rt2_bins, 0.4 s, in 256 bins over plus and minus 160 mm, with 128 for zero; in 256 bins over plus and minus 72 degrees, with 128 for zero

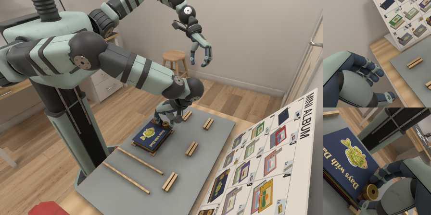R 484 -29 54, 0 1 -100, -99 14 0, 33, tips 13 16 105, 20 62 105, 5 62 105, -8 34 55. L 534 210 193, -7 -42 -91, -99 16 0, 30, tips 13 -18 104, 18 -61 105, 3 -61 105, -11 -61 102. Base. Camera 709 -464 534, -37 68 -63, 91 42 -8

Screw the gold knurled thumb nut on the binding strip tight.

0 128 128 129 128 128 153 179 128 132 128 128 124 128 128 125 128 128 128 128 128 128 128 128 128 128 159 128 128 128 128 128 128 128 128 128 128 128 128 128 128 128
